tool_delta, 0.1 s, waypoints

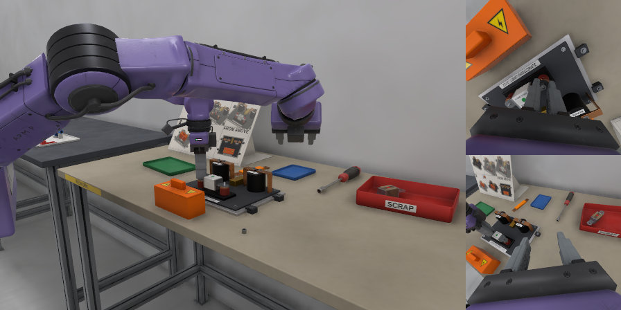R 135 176 825, 13 57 81, 99 0 -16, 54. L -97 318 1032, 0 100 0, -4 0 100, 17. Base. Camera 381, -1 25 97, 100 2 0

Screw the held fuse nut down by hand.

R499500500 L500500500500500501483 B499500500
